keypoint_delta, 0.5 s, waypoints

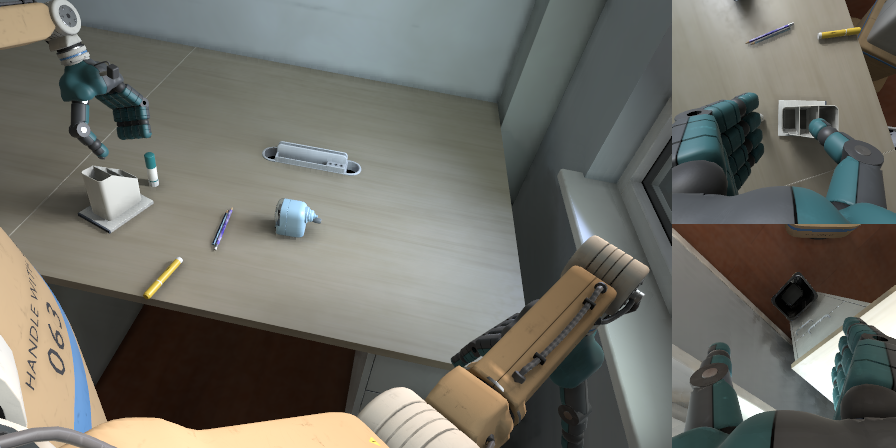R 367 674 399, 0 100 0, -57 0 82, 156, tips 0 -96 181, 43 93 184, 14 93 184, -14 93 184, -43 93 184. L -435 687 992, 37 91 -20, -47 0 -88, 71, tips 0 51 180, 43 -45 184, 14 -45 184, -14 -45 184, -43 -45 184. Camera 1616, 8 67 74, 99 -11 0

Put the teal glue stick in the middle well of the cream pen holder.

L538498515469515533456514507t500487499i500505500m500505500r500505500l500505500
